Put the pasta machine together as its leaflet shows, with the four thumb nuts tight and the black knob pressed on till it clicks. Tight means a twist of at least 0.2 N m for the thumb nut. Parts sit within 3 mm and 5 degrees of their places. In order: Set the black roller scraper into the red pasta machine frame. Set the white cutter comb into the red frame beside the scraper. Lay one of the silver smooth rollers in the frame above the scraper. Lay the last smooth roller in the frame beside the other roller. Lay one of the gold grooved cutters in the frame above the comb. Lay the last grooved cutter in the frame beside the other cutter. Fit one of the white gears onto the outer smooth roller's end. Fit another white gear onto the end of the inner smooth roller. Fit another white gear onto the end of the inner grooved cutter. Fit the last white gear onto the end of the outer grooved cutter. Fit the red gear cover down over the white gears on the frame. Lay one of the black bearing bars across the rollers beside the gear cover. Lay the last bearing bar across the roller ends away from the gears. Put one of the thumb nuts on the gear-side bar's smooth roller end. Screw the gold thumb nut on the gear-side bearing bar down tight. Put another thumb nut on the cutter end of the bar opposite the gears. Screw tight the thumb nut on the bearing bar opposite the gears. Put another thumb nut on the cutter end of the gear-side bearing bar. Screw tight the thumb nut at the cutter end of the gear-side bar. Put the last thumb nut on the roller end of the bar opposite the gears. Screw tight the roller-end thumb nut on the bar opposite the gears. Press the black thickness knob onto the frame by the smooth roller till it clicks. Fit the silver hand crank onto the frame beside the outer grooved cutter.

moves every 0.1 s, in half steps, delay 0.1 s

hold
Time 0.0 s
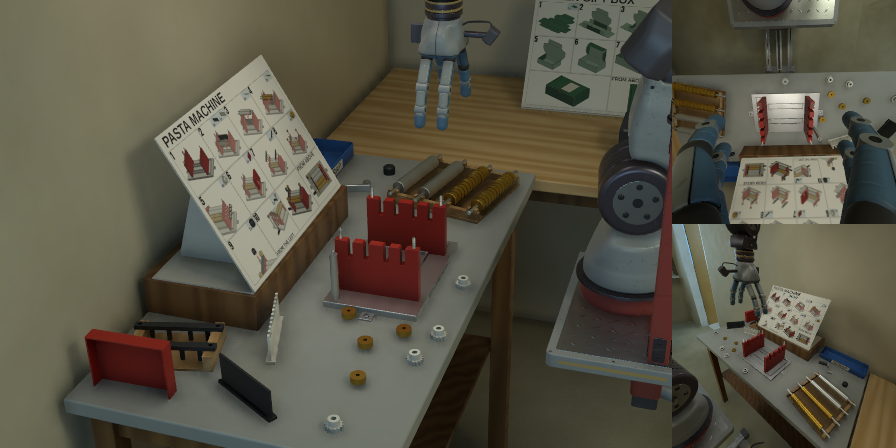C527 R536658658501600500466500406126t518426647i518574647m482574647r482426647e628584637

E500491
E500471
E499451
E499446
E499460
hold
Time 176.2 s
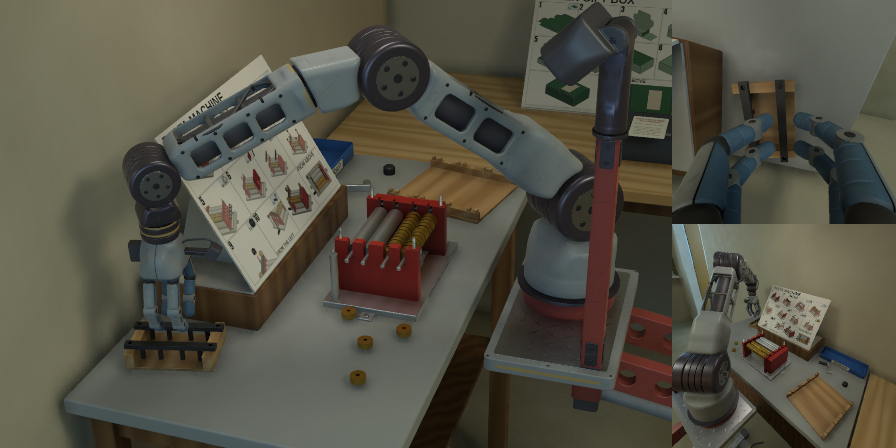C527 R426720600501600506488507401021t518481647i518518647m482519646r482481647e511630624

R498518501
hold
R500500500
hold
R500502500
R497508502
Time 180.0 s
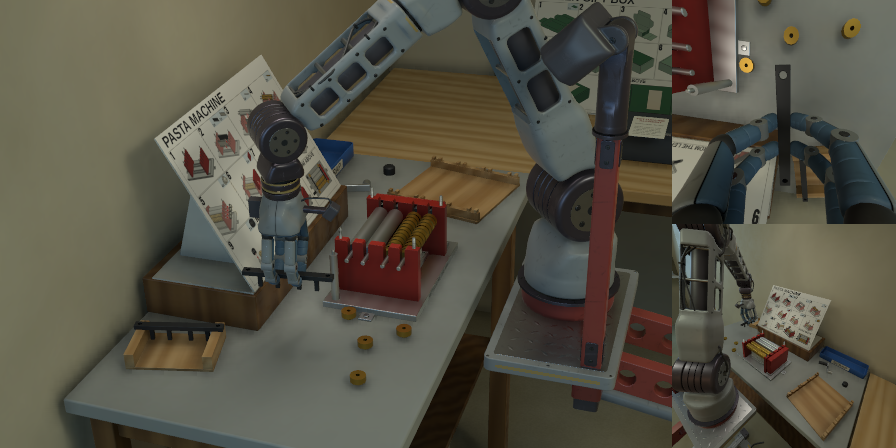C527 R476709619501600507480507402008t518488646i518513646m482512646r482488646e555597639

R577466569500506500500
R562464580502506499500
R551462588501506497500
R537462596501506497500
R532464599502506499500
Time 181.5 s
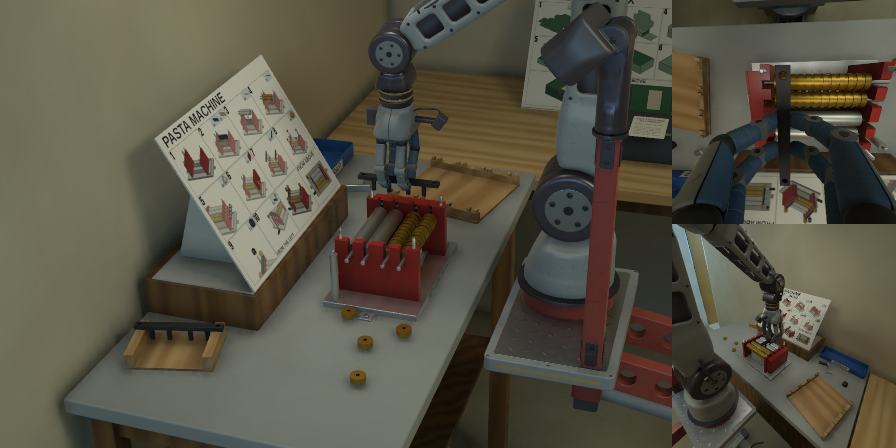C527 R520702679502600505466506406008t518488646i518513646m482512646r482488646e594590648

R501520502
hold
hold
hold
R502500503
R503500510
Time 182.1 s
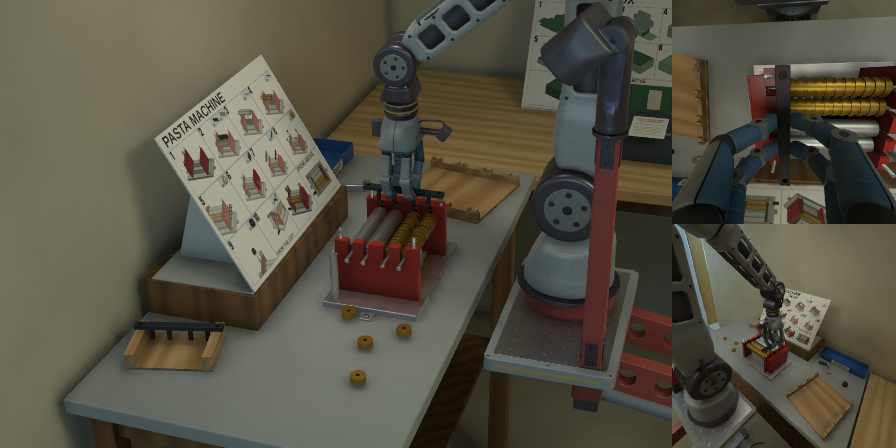C527 R520706679502600506466506406008t518488646i518513646m482512646r482488646e592590648

R502502512
R502502512497500499500
R504500511
R504500511
R503502510
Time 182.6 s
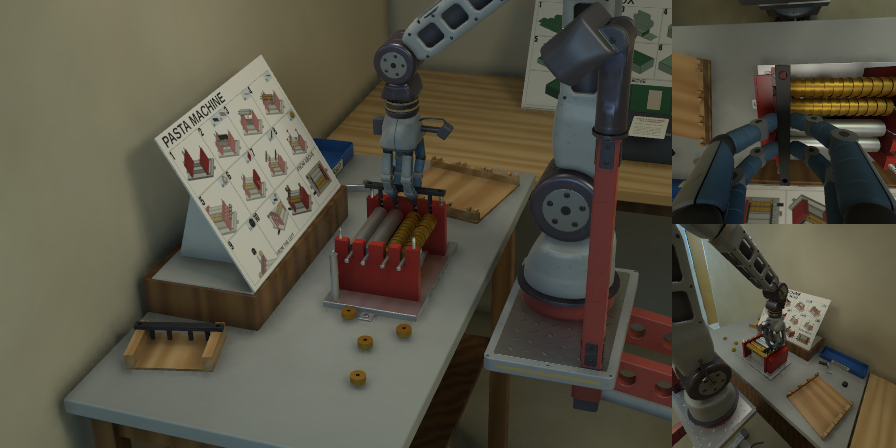C527 R521706682502600505466505406008t518488646i518513646m482512646r482488646e591590648

R502504508
R501506506
R500510504
R501512502
R502512499
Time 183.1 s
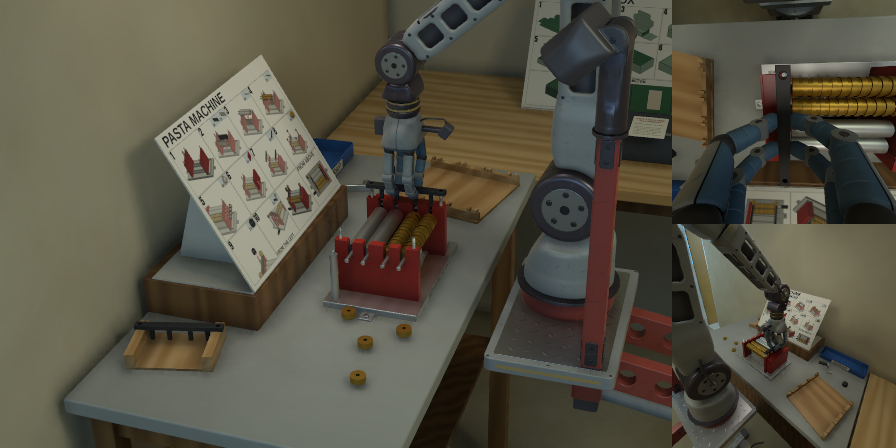C527 R521708684502600505466505406008t518488646i518513646m482512646r482488646e590590649

R500512500
R500512500
R500512500
R500510500
R500512500
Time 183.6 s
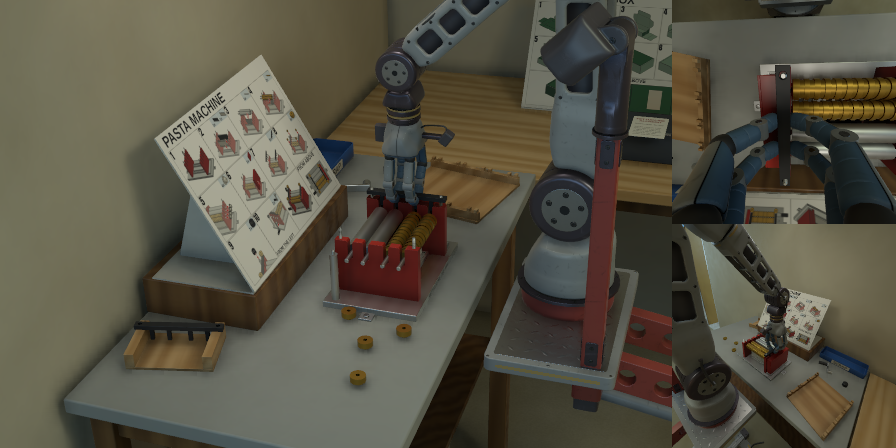C527 R522711684502600505466505406008t518488646i518513646m482512646r482488646e588590650

R500512500
R500512500
hold
R500500500
hold
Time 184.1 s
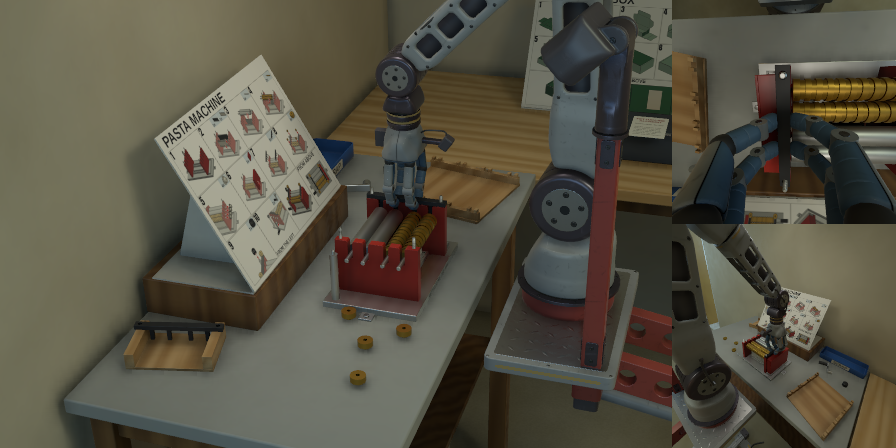C527 R522713684502600505466505406008t518488646i518513646m482512646r482488646e587590651

hold
hold
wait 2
Rt500506497i500490496m500490496r500510496
Rt500499500i500499500m500499500r500501500
Ri500501500m500501500r500499500
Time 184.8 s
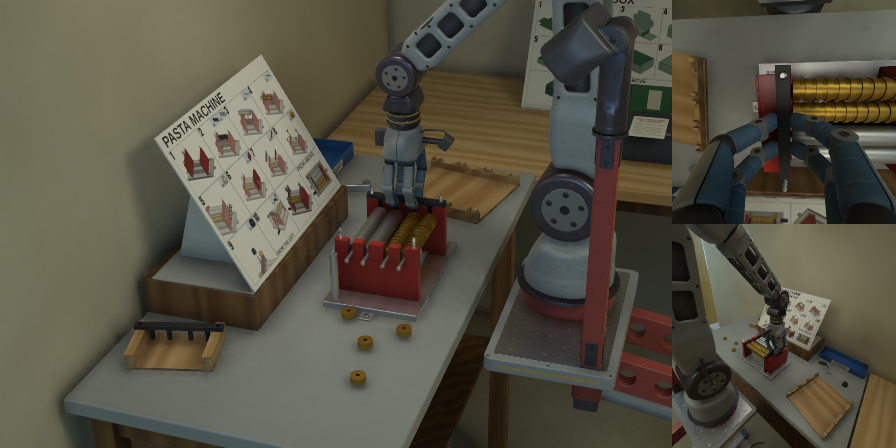C527 R522713684502600505466505406009t518487646i518513646m482513646r482487646e587590651

hold
Rt500500499i500501500m500501500
Rt500499500i500501500r500499500
Rt500497500i500503500m500503500r500497500
Rt500497500m500503500r500496500
Rt500498500
Rm500500499r500497500
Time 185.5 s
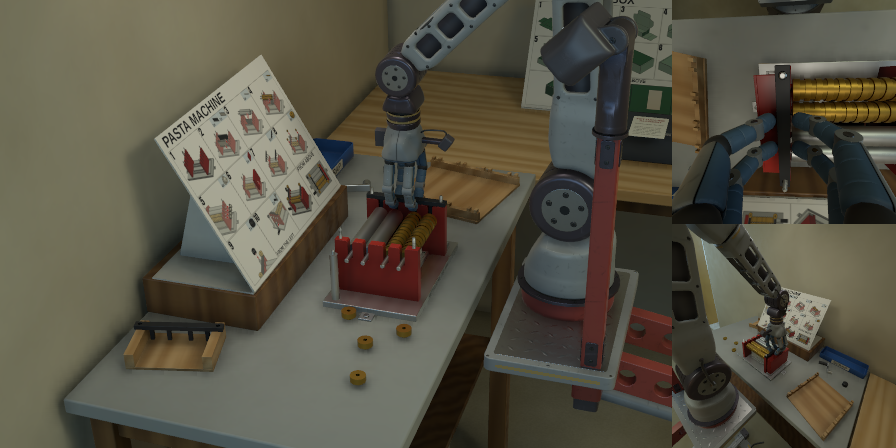C527 R522713684502600505466505406018t518483646i518517646m482517646r482484646e587590651

R499488498m500499500
R498470497r500498500
R484458484498498501500m500501500
R460462463t500499500m500501500
R439472438499496498500i500501500m500502500
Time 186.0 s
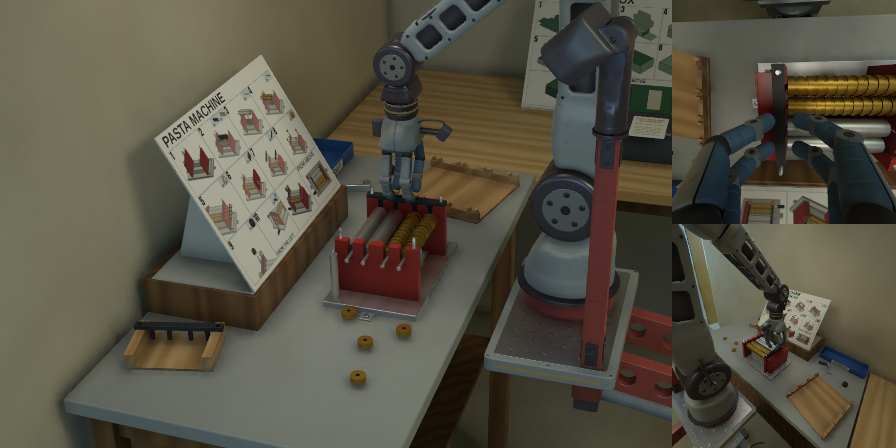C527 R519707682502600504467505406018t518483646i518518646m482517646r482481646e590590649

R427482424499494498500
R421486418498494501500
R419488419498494501500
R418490418498494501500
R418490418497494502500
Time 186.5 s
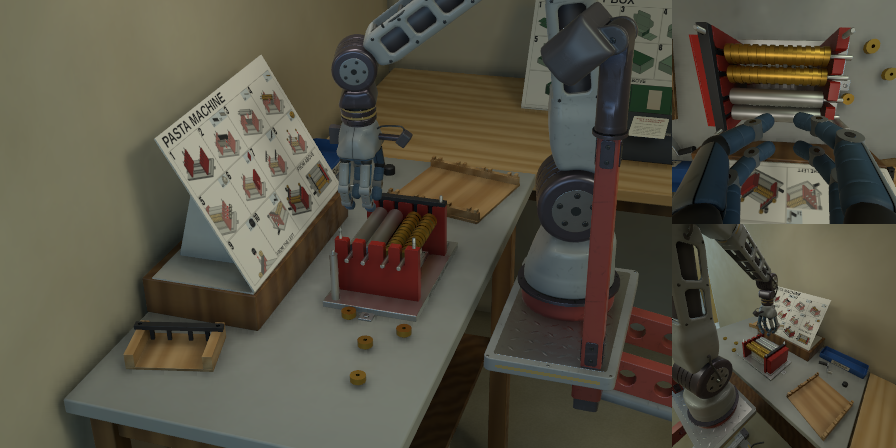C527 R500702662503600505472505404020t518482646i518518646m482518646r482481646e581591650

R420490417497496502500
R418490418498496501500
R418490418498494501500
R419488419498494501500
R422488420498494501500
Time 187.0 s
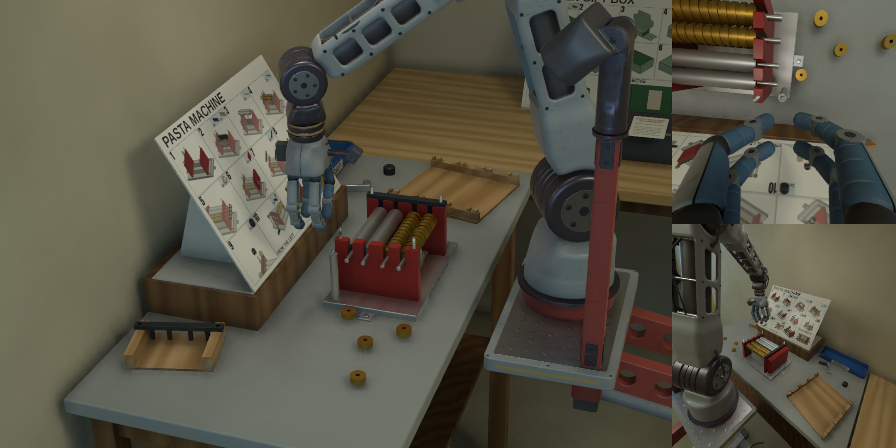C527 R479699641502600504476504403020t518482646i518518646m482518646r482481646e564594647

R421490419498494501500
R419490419498494501500
R418492420498494501500
R414500427498494501500
R409512434498494501500
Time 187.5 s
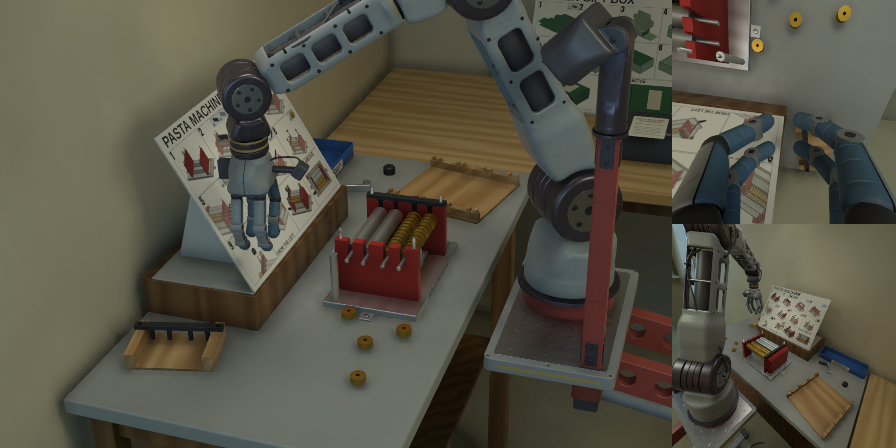C527 R458696620502600504481504402020t518482646i518518646m482518646r482481646e545601639

R408532452498494501500
R410552471499494503500
R414568494499494503500
R420578514498494501500
R434582522498494501500
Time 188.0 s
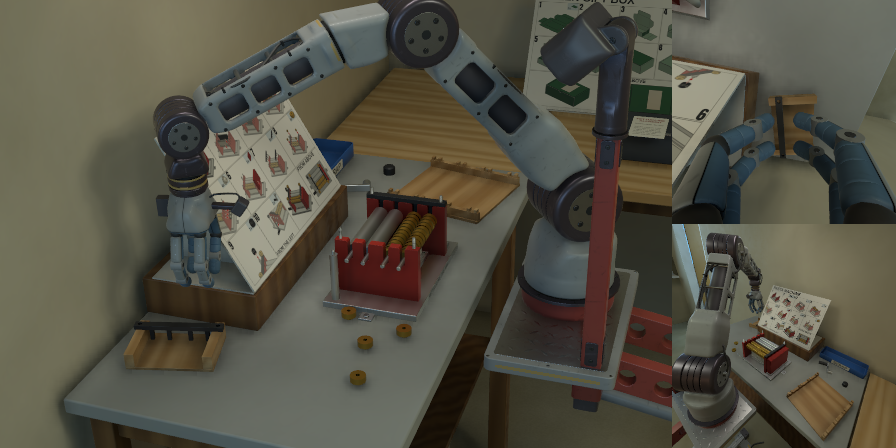C527 R433710612502600503487503401020t518482646i518518646m482518646r482481646e519619632

R451578519
R469562511499498503500
R483548507
R495530503
hold
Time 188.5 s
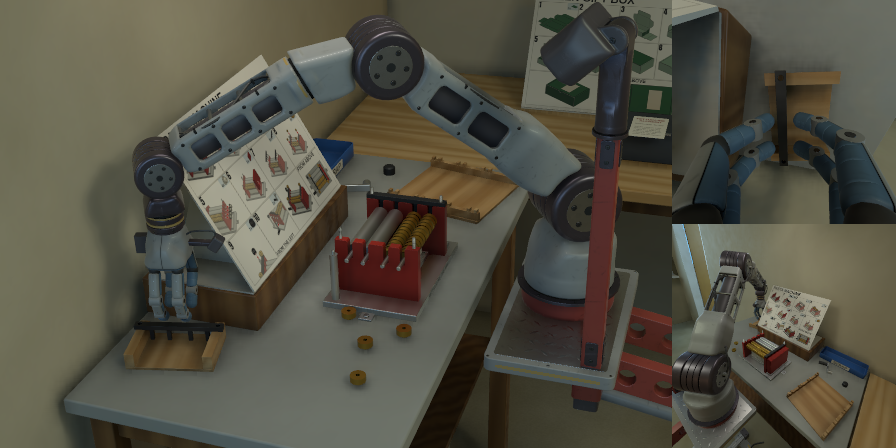C527 R425725615501600503489503401020t518482646i518518646m482518646r482481646e510628632

hold
hold
R498510501
R497520502
R497530502
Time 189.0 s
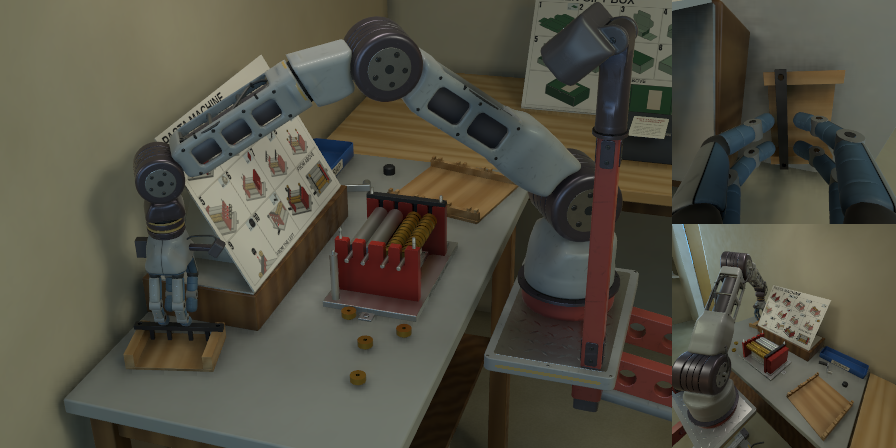C527 R425728615501600503489503401020t518482646i518518646m482518646r482481646e510629632

R498530501501498502500
R498528501
R500520500
hold
hold
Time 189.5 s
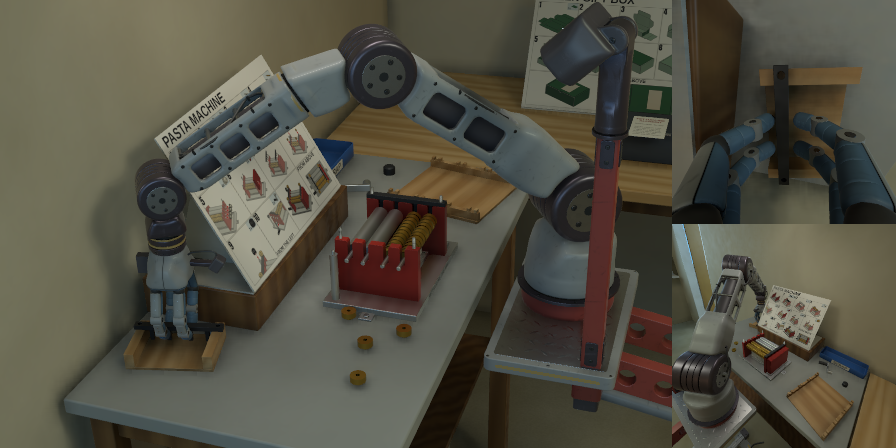C527 R424734615500600503490503401020t518482646i518518646m482518646r482481646e508631632

R500500500
hold
Ri500499500
Rt500504500i500496500m500496500r500504500
hold
Rt500504500i500496500
Rt500504500i500496500m500496500r500504500
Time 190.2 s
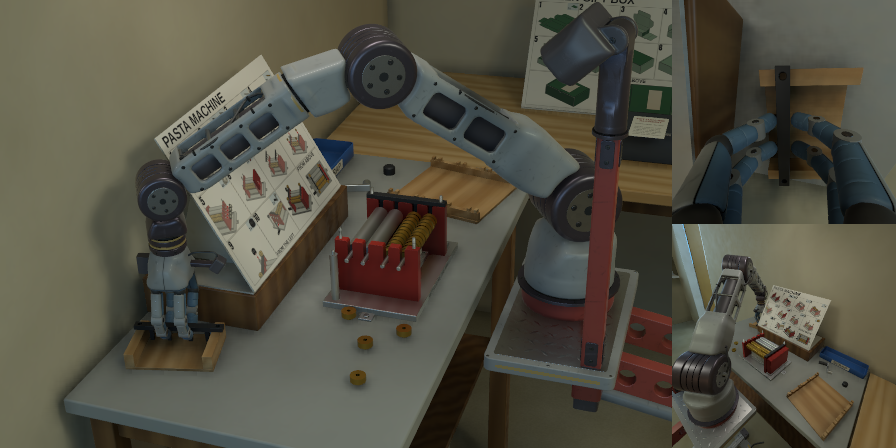C527 R424734615500600503490503401012t518486646i518515646m482515646r482485646e508631632

Rt500504500i500496500
R500496500t500499500i500501500m500496500r500504500
R500480500t500503499i500495498m500496499r500504499
R502458499t500508496i500487494m500489495r500511495
R514438492500502500500t500514494i500480491m500483491r500517491
R533428481500504500500m500482491r500518491
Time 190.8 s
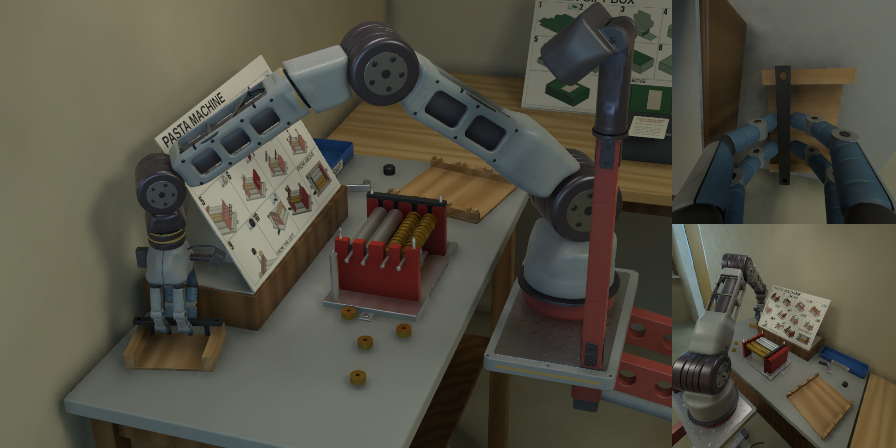C527 R425729615500600503490503401010t518487646i518513646m482513646r482487646e509629632

R557430467497506499500r500517492
R577440461497508499500
R593450474497508499500
R603456494496508500500
R603462519496510500500
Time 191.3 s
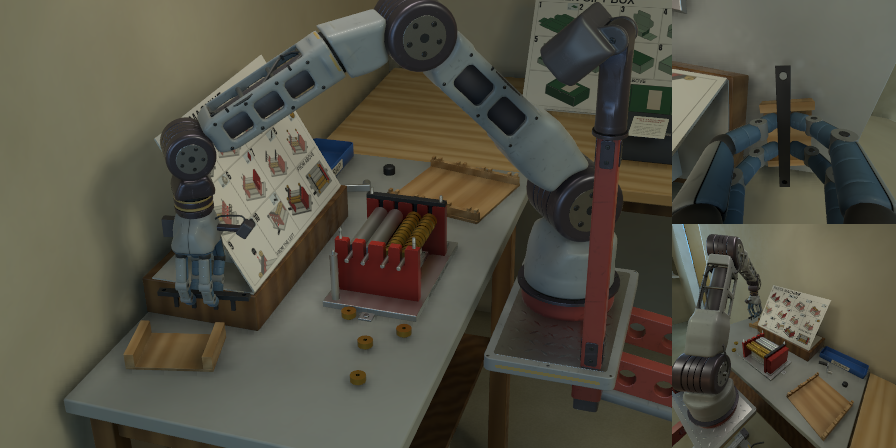C527 R440713608500600502484502401008t518488646i518513646m482512645r482488645e525614631

R602470534496510500500
R600476546497508499500
R598480554497508499500
R596480558497508499500
R596482558497508499500
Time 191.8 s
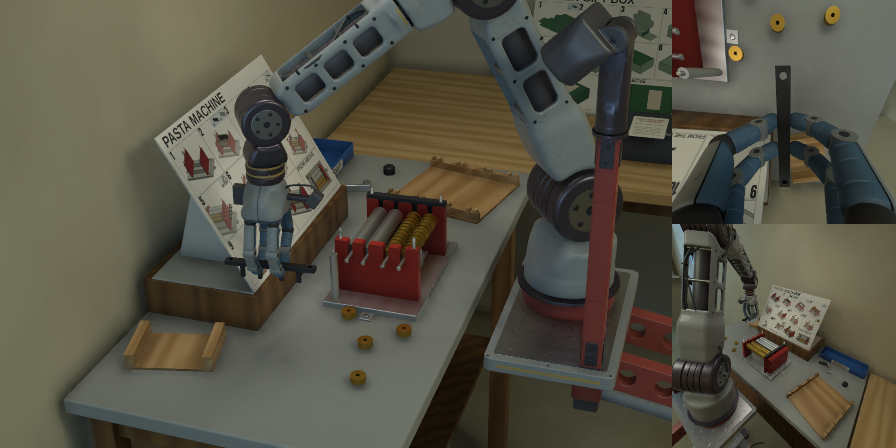C527 R469705619498600498476497403008t518488646i518513646m482512645r482488645e554597641

R596482558497508499500
R596482558497508499500
R597480560497508499500
R595484556497508499500
R581500548497506499500
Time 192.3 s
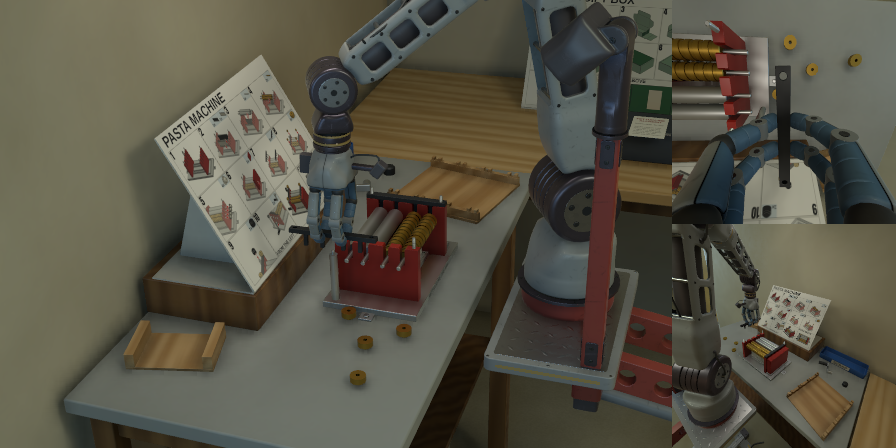C527 R492701632497600495470494405008t518488646i518513646m482512645r482488645e575591647

R563518538499506498500
R536528523
R515530510
R504520502
R500506500
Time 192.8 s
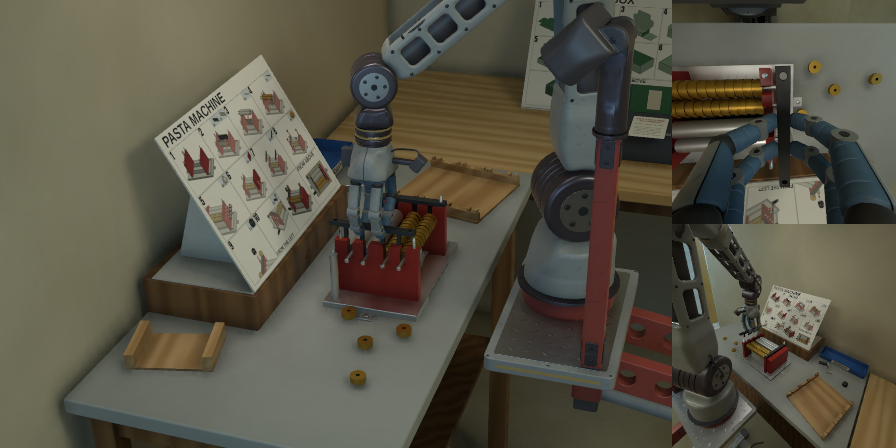C527 R506705641497600494466493406008t518488646i518513646m482512645r482488645e586590649

hold
hold
R500500500
R500502504
R502502508503500498500
R504502511505498497500
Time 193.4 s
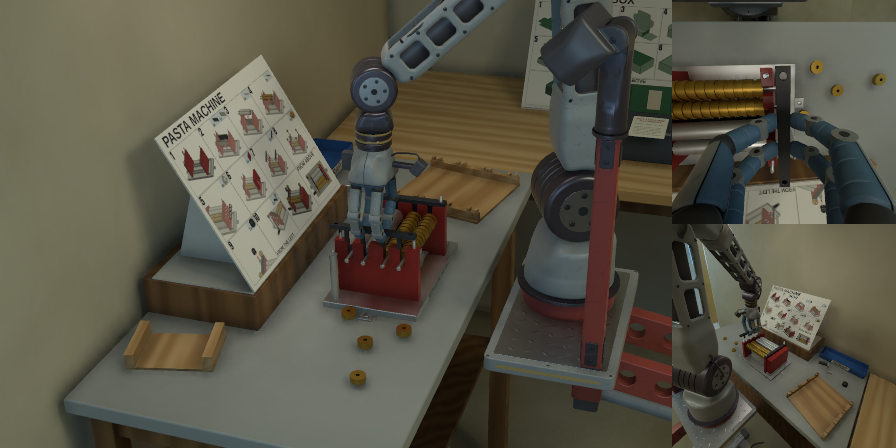C527 R506706641498600495466494406008t518488646i518513646m482512645r482488645e586590649

R504502511
R504502511503500498500
R503502510505500497500
R502502508
R502504508
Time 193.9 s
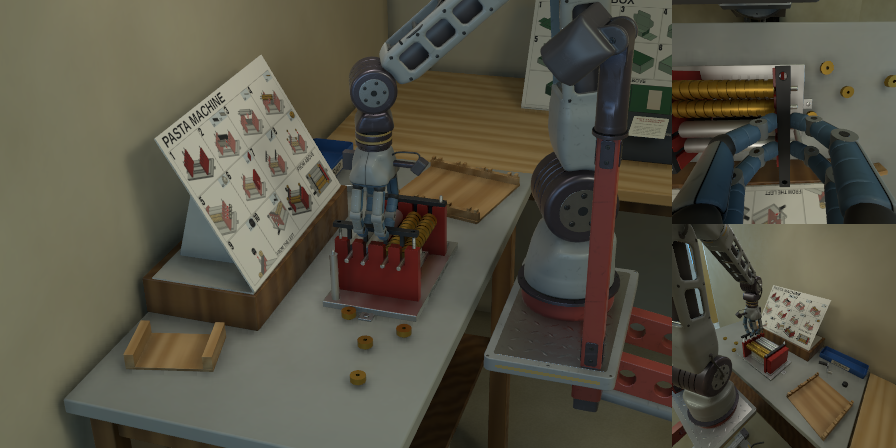C527 R507706644500600498466499406008t518488646i518513646m482512645r482488645e585590649

R503508505
R501510502
R500512500
R500512500
R500512500
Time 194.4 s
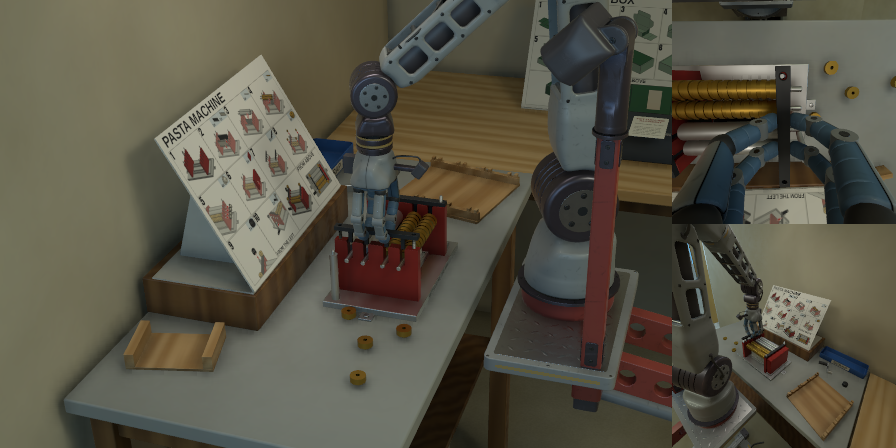C527 R507709645500600498466499406008t518488646i518513646m482512645r482488645e583591649

R500512500
R500512500
R500510500
R500510500
R500512500
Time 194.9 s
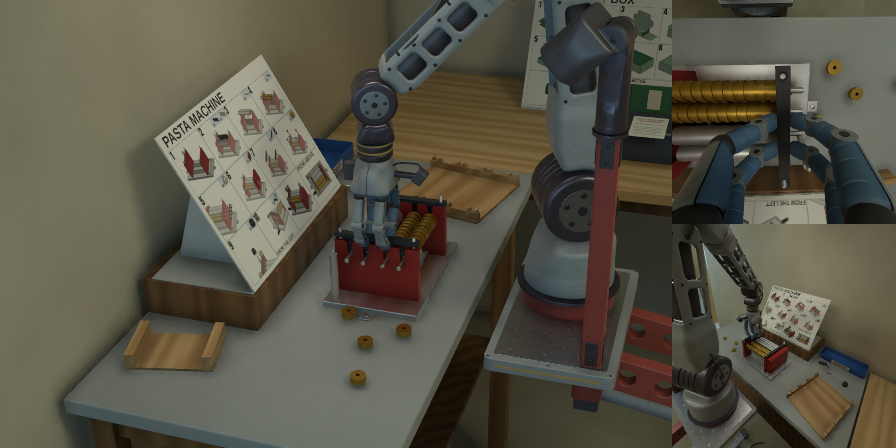C527 R507712645500600498466499406008t518488646i518513646m482512645r482488645e582591649

R500512500
hold
R500500500
hold
hold
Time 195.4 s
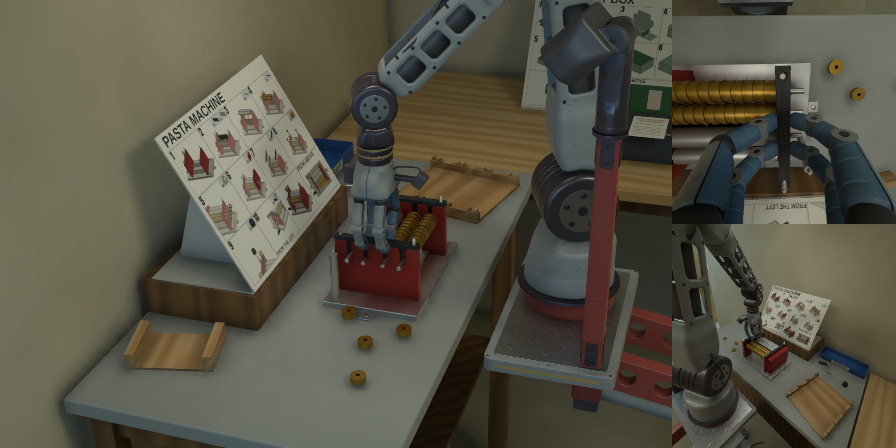C527 R507713645500600498466499406008t518488646i518513646m482512645r482488645e581591649

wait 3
Rt500510496i500486495m500487495r500512496
Rt500503499i500495499m500495499r500504499
Rt500499500i500501500m500501500r500499500
hold
hold
Rt500499500i500501500m500501500r500499500
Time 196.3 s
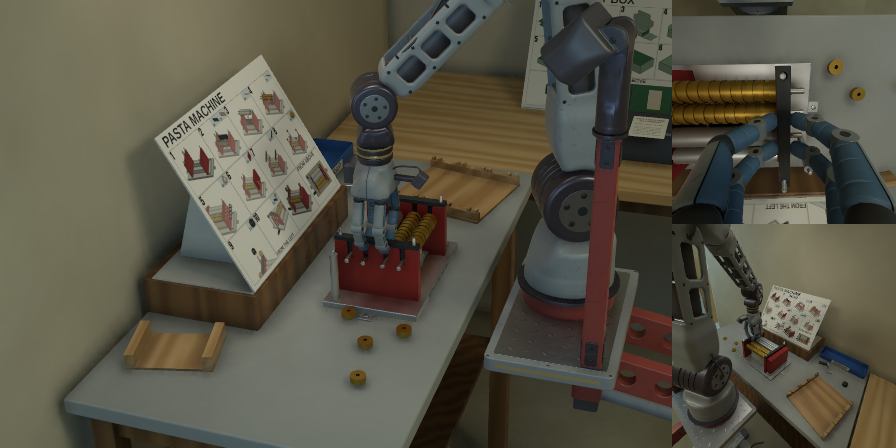C527 R507713645500600498466499406012t518486646i518515646m482514646r482486646e581591649

Rt500497500i500503500m500503500r500497500
hold
Rt500498500
Rt500498500
R500496500i500501500m500501500
R500480500m500501501r500499501
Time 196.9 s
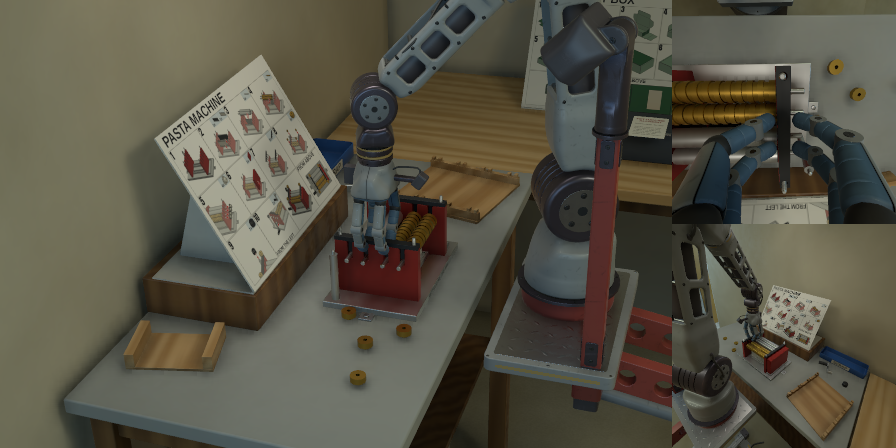C527 R507713645500600498466499406019t518483646i518517646m482517646r482483646e580591649

R500462496499502498500m500501501
R498446480496508493500
R493444463493514488500
R491468448488520484500
R490500439486526480500
